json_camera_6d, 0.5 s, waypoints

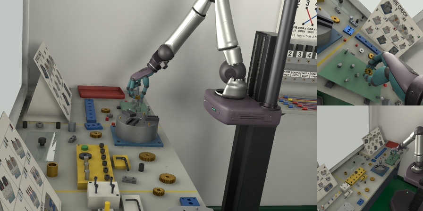R -96 -46 1913, -12 95 30, -97 -5 -23, 21, tips 15 29 124, 24 64 125, 6 66 125, -10 43 56, -22 41 51. Base. Camera 631, 11 -95 -30
{"arm": {"position": [-0.096, -0.046, 1.913], "rotation": [0.202, 0.321, -0.925, -0.972, -0.046, -0.228], "gripper": 0.021, "thumb": [0.015, 0.029, 0.124], "index": [0.024, 0.064, 0.125], "middle": [0.006, 0.066, 0.125], "ring": [-0.010, 0.043, 0.056], "little": [-0.022, 0.041, 0.051]}, "base": [0.000, 0.000, 0.000]}

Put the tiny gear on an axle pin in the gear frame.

{"arm": {"position": [-0.082, -0.014, 1.906], "rotation": [0.210, 0.313, -0.926, -0.971, -0.039, -0.234], "gripper": 0.006, "thumb": [0.014, 0.035, 0.122], "index": [0.023, 0.062, 0.124], "middle": [0.006, 0.060, 0.123], "ring": [-0.010, 0.042, 0.057], "little": [-0.021, 0.041, 0.051]}, "base": [0.000, 0.000, 0.000]}
